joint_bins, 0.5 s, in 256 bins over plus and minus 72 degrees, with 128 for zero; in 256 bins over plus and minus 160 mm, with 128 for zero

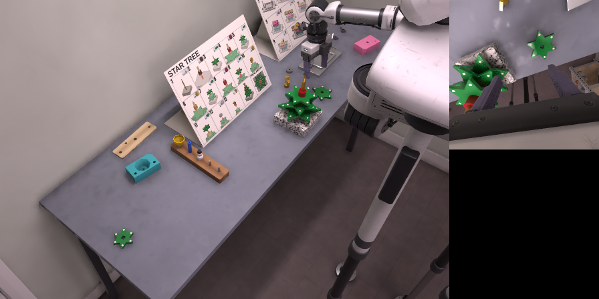R joints 102 100 -96 111 -80 89 21, 522 -336 947, -16 4 -99, -25 -97 0, 82. Torso joints 685. Base. Camera 113 850 1948, 36 -53 -77, -83 -56 -1

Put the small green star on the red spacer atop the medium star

140 116 117 126 108 108 106 190 128 128 128 128
